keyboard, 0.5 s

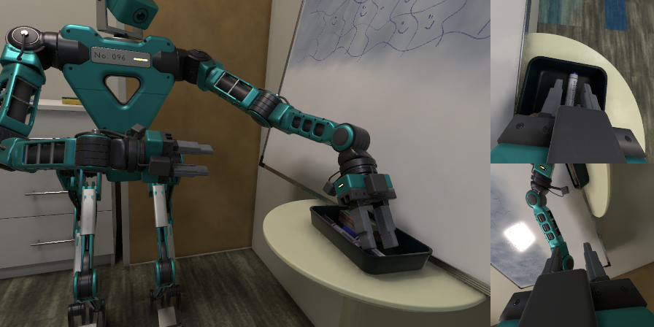R -79 139 601, 92 9 39, -18 96 21, 40. L 257 236 470, 16 79 -60, -97 0 -25, 35. Camera 891, 2 23 97, 100 -7 0

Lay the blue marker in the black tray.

L> a19 r69 w30
